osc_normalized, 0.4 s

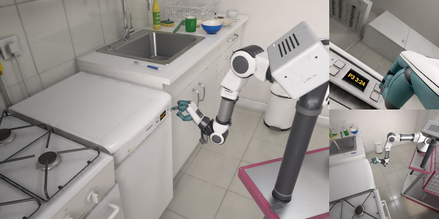R 851 318 793, 67 73 -12, 8 9 99, 0, tips 22 44 81, 17 49 125, 6 44 75, -10 40 66. Camera -132 607 1436, 82 -21 -53, -26 -96 -3

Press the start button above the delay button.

[-0.036, -0.034, 0.002, -0.014, 0.015, 0.001, 1.00, 0.000, 0.000, 0.000, -0.002, -0.006, -0.002, 0.000, 0.000, 0.000, 0.000, 0.000, 0.000]
